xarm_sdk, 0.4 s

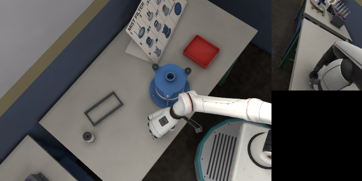R 549 57 896, 2 -3 -100, 70 71 0, 10, tips 21 46 177, 22 90 178, 10 64 88, -15 61 79, -31 60 72. Camera 474 298 2308, 18 -27 -95, -95 -29 -9
arm.set_servo_cartesian([548.8, 56.6, 896.3, -179.9, 1.9, 135.3])
arm.set_gripper_position(61)
arm.move_thumb(20.8, 45.8, 176.5)
arm.move_index(21.6, 89.5, 177.8)
arm.move_middle(9.7, 64.3, 88.3)
arm.move_ring(-14.7, 61.4, 78.7)
arm.move_little(-31.4, 59.6, 71.5)

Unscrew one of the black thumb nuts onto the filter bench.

arm.set_servo_cartesian([549.2, 56.6, 891.1, -179.9, 2.0, 135.3])
arm.set_gripper_position(0)
arm.move_thumb(22.8, 61.4, 171.9)
arm.move_index(23.7, 73.5, 172.9)
arm.move_middle(9.6, 64.4, 88.2)
arm.move_ring(-14.3, 61.9, 77.8)
arm.move_little(-30.6, 59.6, 71.6)
